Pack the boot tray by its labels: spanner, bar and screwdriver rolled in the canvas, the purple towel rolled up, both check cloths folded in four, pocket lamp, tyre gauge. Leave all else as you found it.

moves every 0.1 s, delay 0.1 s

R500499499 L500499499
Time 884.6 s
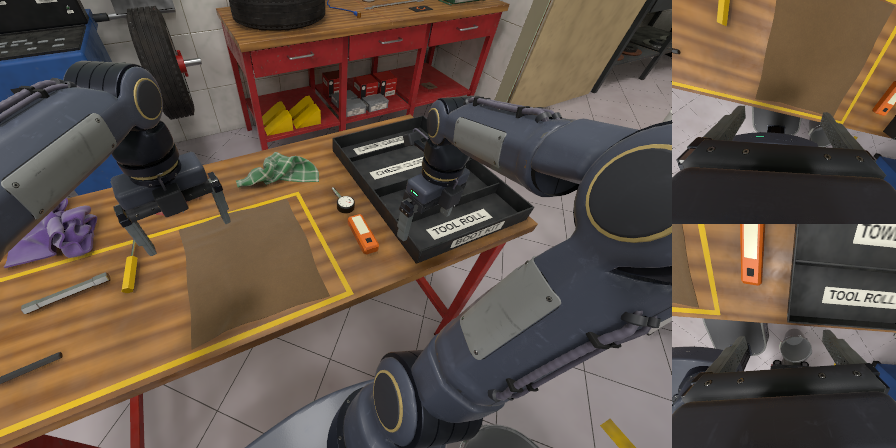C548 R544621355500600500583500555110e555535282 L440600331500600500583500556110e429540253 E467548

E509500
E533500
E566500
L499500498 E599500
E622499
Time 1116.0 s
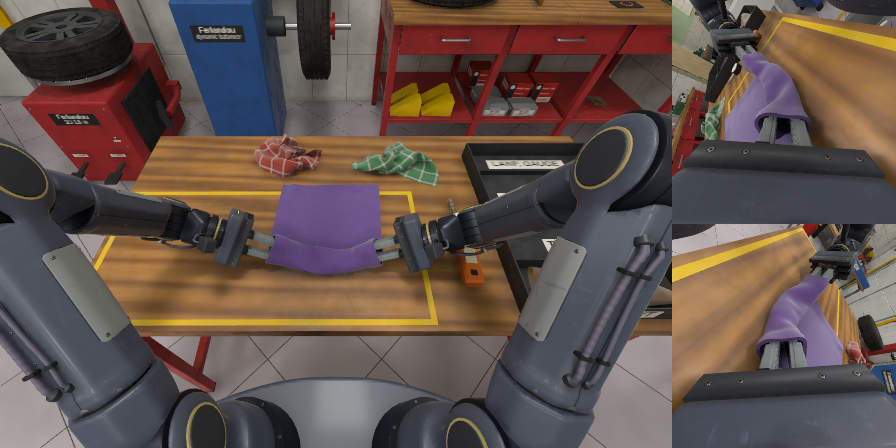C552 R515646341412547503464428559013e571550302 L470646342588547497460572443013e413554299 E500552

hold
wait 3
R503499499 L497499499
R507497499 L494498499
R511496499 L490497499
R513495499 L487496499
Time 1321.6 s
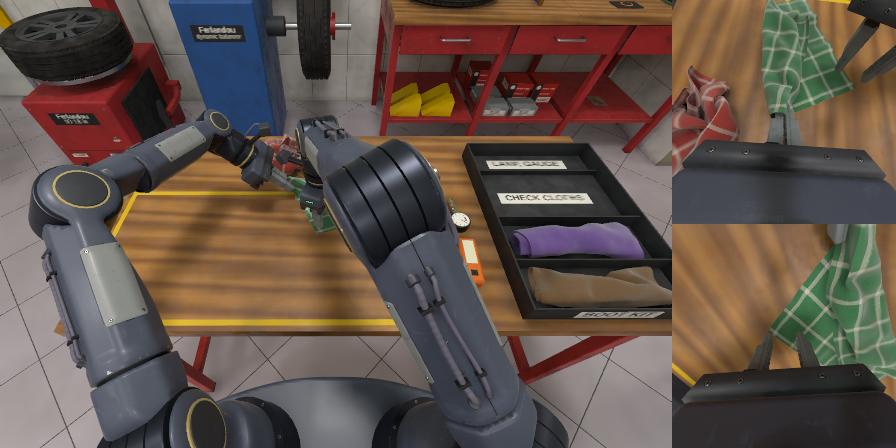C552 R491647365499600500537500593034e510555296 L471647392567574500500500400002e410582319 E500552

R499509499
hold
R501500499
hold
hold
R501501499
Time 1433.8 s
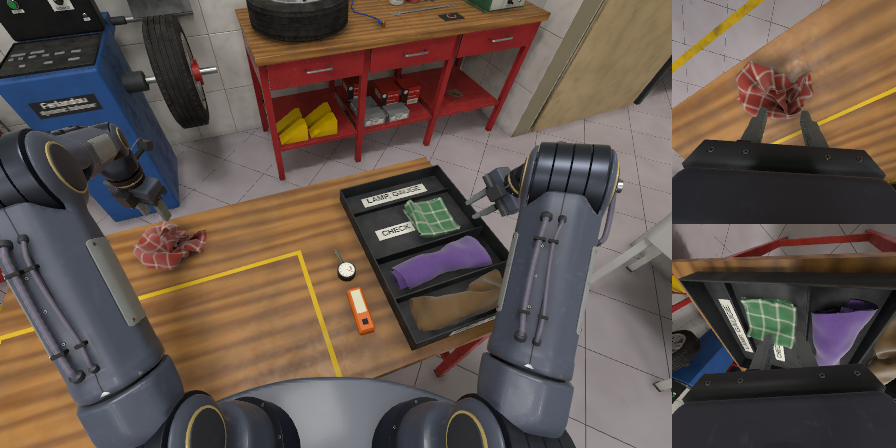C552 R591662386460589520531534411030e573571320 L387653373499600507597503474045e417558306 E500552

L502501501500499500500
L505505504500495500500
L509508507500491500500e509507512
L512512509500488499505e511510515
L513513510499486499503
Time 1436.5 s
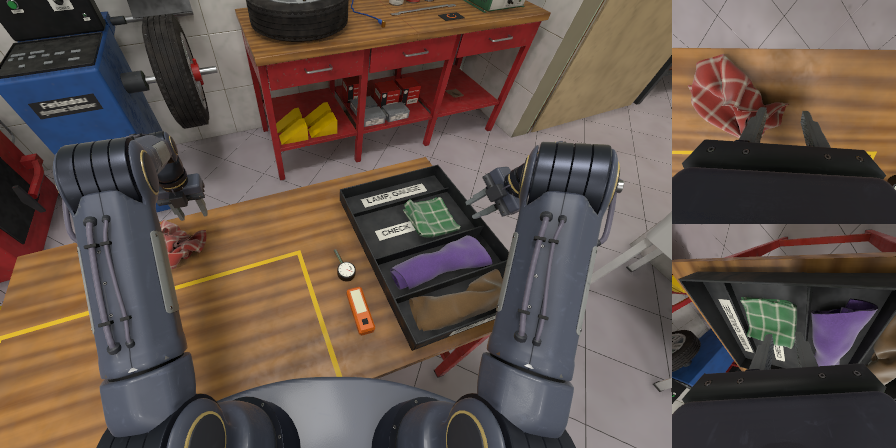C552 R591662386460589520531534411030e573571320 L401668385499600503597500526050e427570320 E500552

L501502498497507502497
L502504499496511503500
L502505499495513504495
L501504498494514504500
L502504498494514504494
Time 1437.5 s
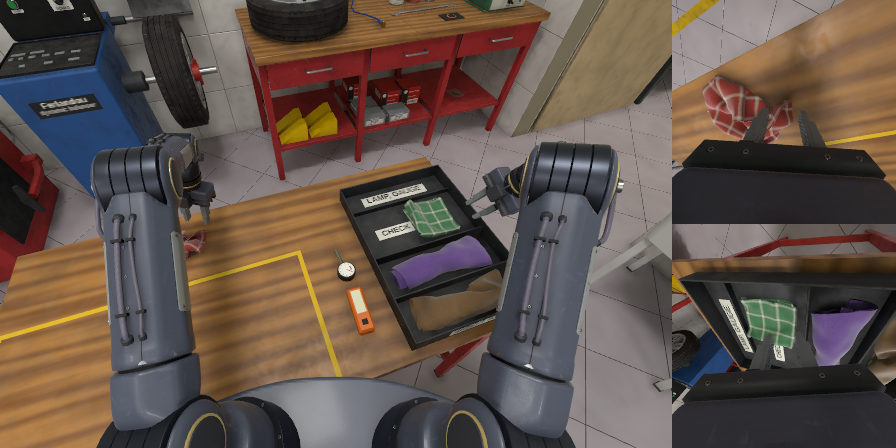C552 R591662386460589520531534411030e573571320 L402672384487599490598512486043e432577325 E500552

L501504498494514504500
L501504498494514504500
L501504499494514504496
L501504499494514504500
L501504499494514505500
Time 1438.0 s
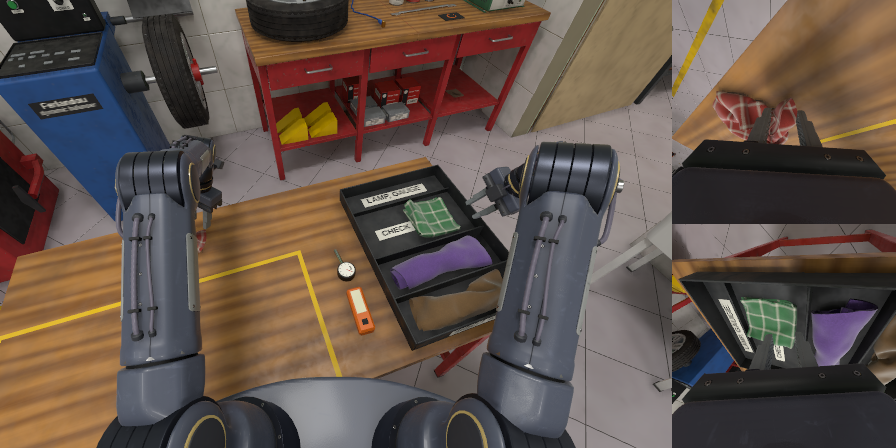C552 R591662386460589520531534411030e573571320 L403675384475595483589516458036e437581328 E500552

L501504499494513505500
L501504499494514504496
L501504499494514504500
L501504499494514504500
L500503499495512504500
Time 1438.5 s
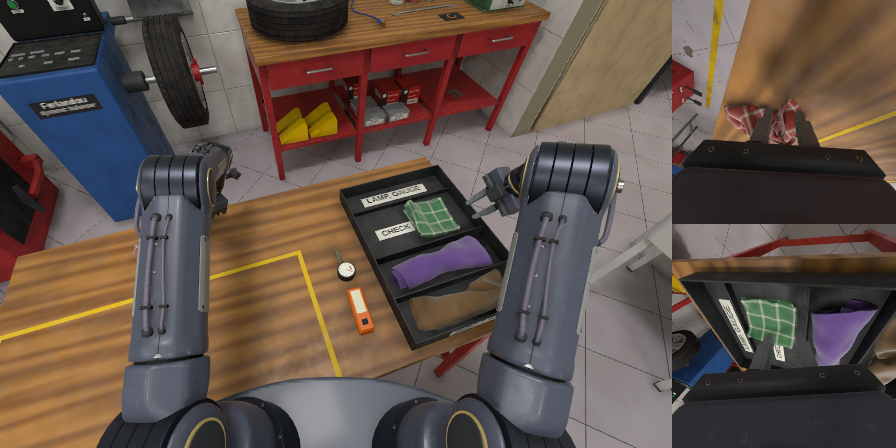C552 R591662386460589520531534411030e573571320 L403677384462591480573516434032e441584329 E500552

L500503499496510503500
L501502499497508502500
L500501499498506502503
L500500499499503501500
hold
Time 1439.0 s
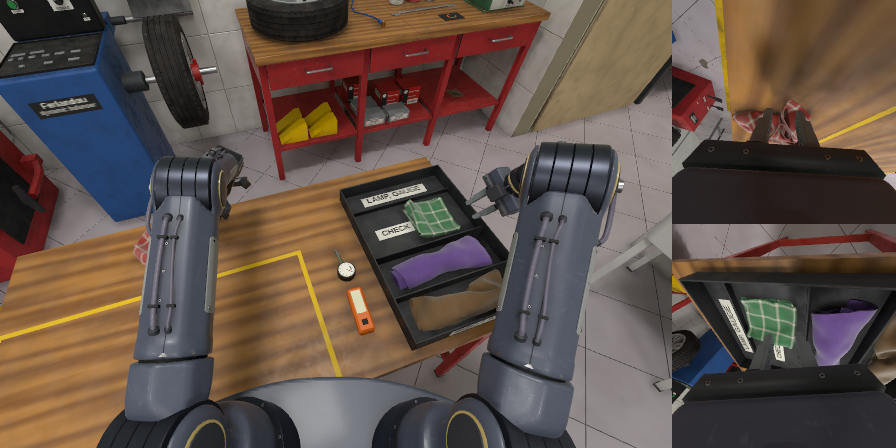C552 R591662386460589520531534411030e573571320 L404679384453586482557514419032e445585330 E500552

hold
L499499499500500500497
hold
hold
L499502498500500500495
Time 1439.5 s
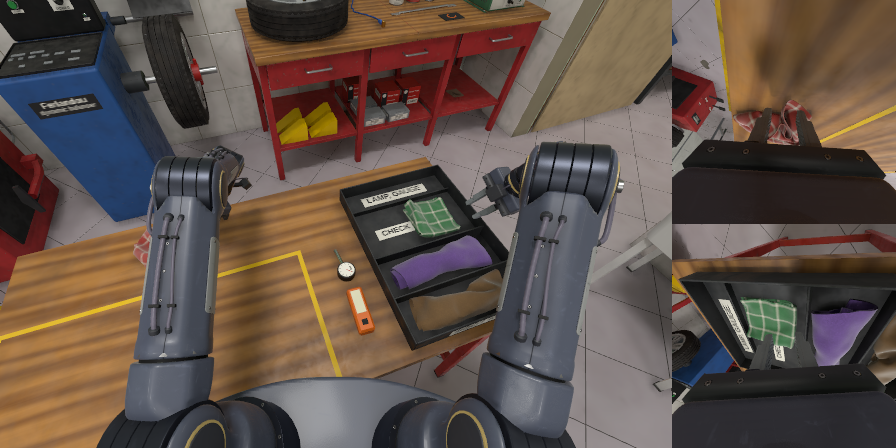C552 R591662386460589520531534411030e573571320 L404679384453586481557514419035e445585330 E500552

L498505497500500500497
L496508497
L495510497
L495510496
L496508496500500500497
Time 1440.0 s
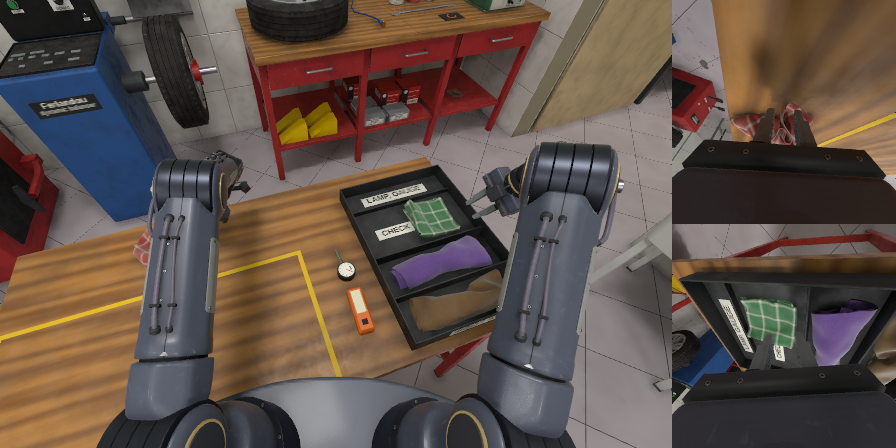C552 R591662386460589520531534411030e573571320 L402683383452586481557514419027e444587331 E500552

L497505497500500500507
L497503498
hold
L499500499
L500500499501500500476
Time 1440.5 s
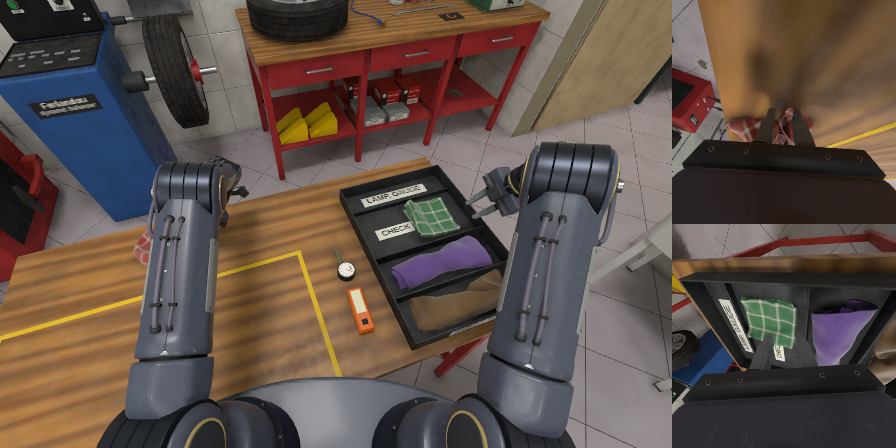C552 R591662386460589520531534411030e573571320 L401686382452586481557514419024e443589331 E500552

hold
L500499499500500500500
hold
hold
hold
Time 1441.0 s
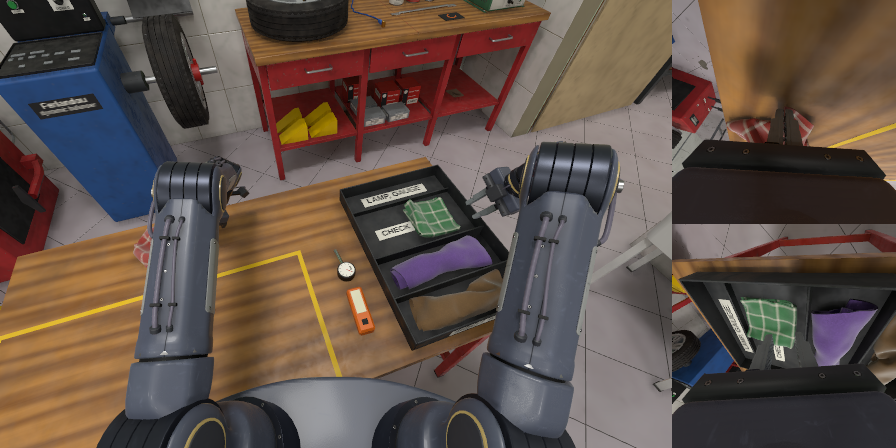C552 R591662386460589520531534411030e573571320 L401686382452586482557514419002e443589331 E500552

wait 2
L500490497501498497500
L499480495502495493500
L499471493502493490500
L499465492502491488500
L500463492503490486500
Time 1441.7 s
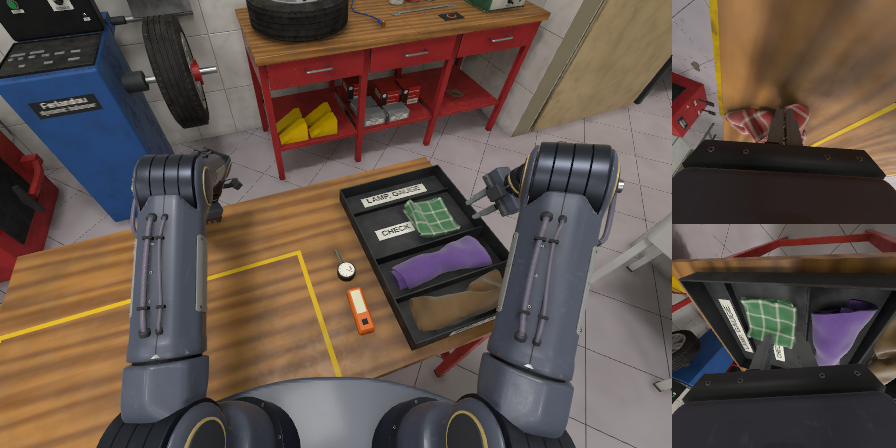C552 R591662386460589520531534411030e572571320 L401680381459589481561511422002e439581328 E500552

L500462492503490486500
L503465491504489490500
L504468491505487494500
L506471490506485496500
L507473490506485497500
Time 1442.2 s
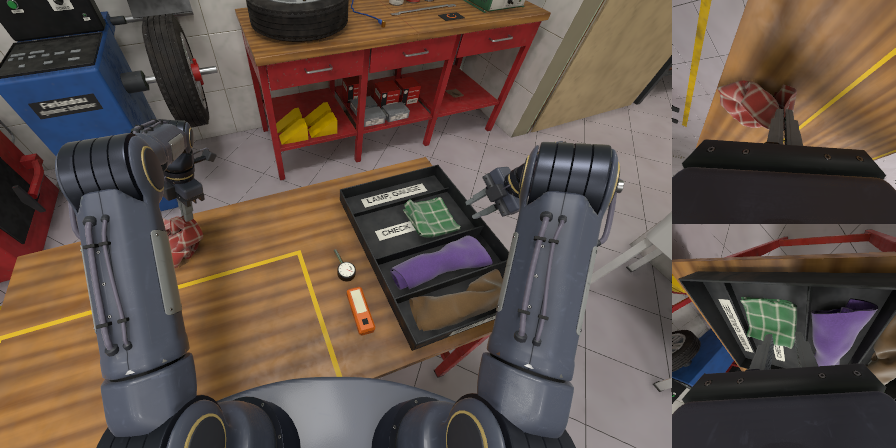C552 R591662386460589520531534411030e573571320 L402659377484597483578502438002e430567318 E500552

L507474489506485498500e504479484
L508474488506484498500
L508473488506484498500
L508473489506485498500
L508474490506484498500
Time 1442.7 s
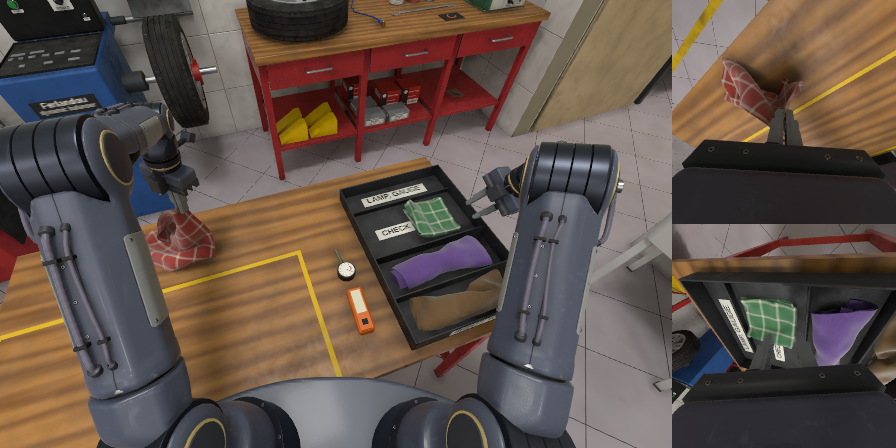C552 R591662386460589520531534411030e573571320 L406645371493599492593504464002e430554307 E500552

L507475490505484498500
L507474490506485498500
L507474490506485498500
L507473490506485498500
L507474490506484498500
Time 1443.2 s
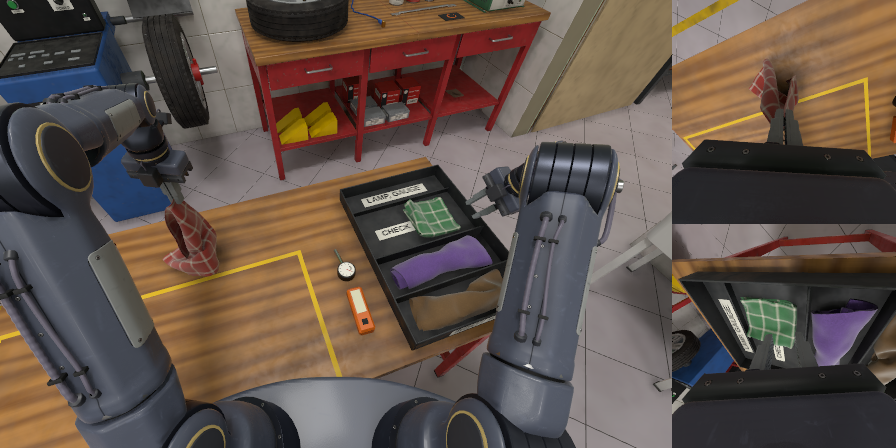C552 R591662386460589520531534411030e573571320 L410631366497600502600503493002e431543294 E500552

L507476490506485498500
L508477490505485499500
L509480490504484500500
L509483490503484501500
L511484491502484502500
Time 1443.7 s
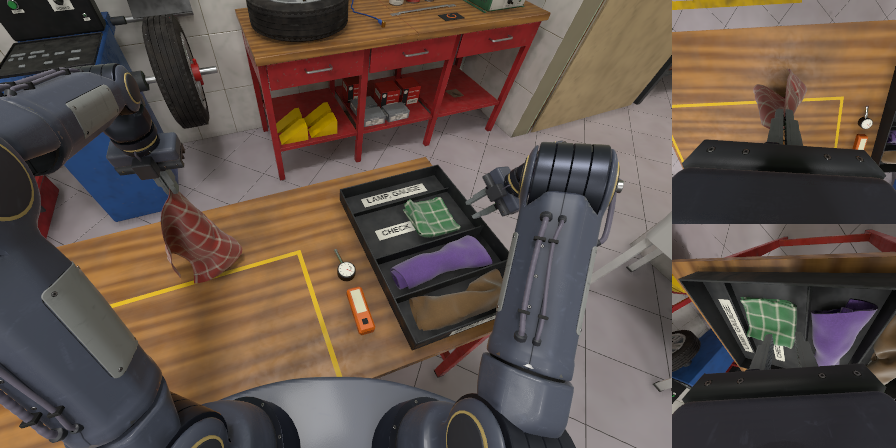C552 R591662386460589520531534411030e573571320 L415618361497599512597500524002e432537281 E500552

L512485491502484502500
L512486491503483502500
L511487490503483502500
L512485490502484502500
L512484490502484503500
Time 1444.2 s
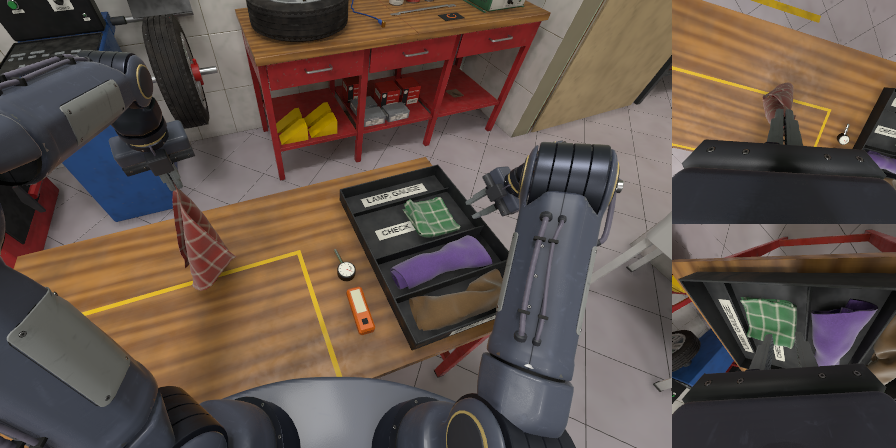C552 R591662386460589520531534411030e573571320 L421610357489598515585501552002e434533272 E500552

L511485489502483503500
L511485489503483502500
L512485490503484502500
L512485490502484502500
L512486490502483502500
